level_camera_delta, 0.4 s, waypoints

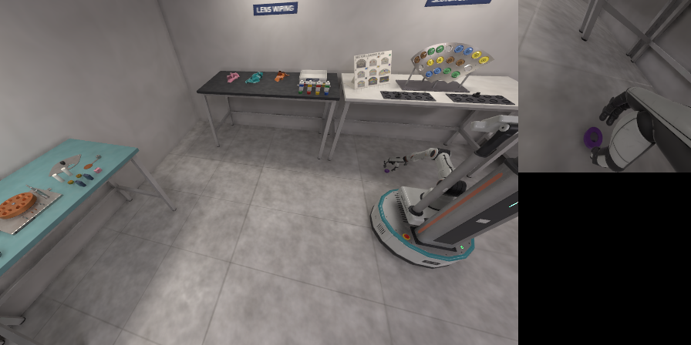R 1454 1550 1442, 0 100 -1, -58 0 82, 61, tips 21 25 177, 34 107 178, 9 107 178, -14 57 94, -31 56 84. Base. Camera 1618, -4 73 68, 100 6 0

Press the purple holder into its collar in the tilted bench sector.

R500505499500500500500
